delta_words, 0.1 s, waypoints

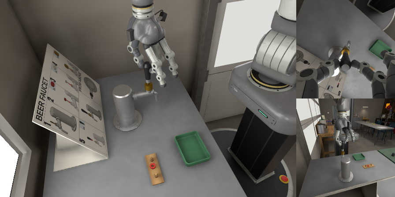R -28 422 587, 0 100 0, 73 0 -68, 27, tips 0 -27 175, 30 95 176, 0 24 177, -30 94 176. Camera 678, -4 70 71, 100 6 0

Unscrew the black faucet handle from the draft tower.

R right 1 cw 40 open 7t500497500i500519490m500504500r500517491
